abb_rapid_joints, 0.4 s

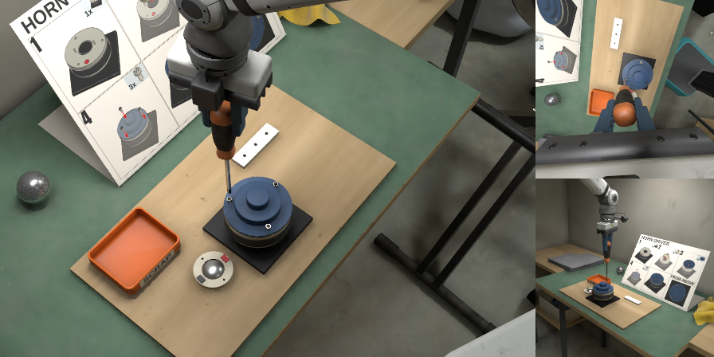R joints -32 29 97 0 54 -99, 527 286 261, 0 0 -100, -75 -66 0, 29. Torso joints 587. Camera 0 494 1014, 48 -24 -84, -45 -89 1
MoveAbsJ [-31.6,28.7,97.1,-0.2,54.2,-99.5], vmax, fine, tool0;
g_MoveTo 28.6;
Set_torso [586.7];

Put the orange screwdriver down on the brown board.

MoveAbsJ [-30.8,33.6,88.7,-12.3,59.1,-85.1], vmax, fine, tool0;
g_MoveTo 0.3;
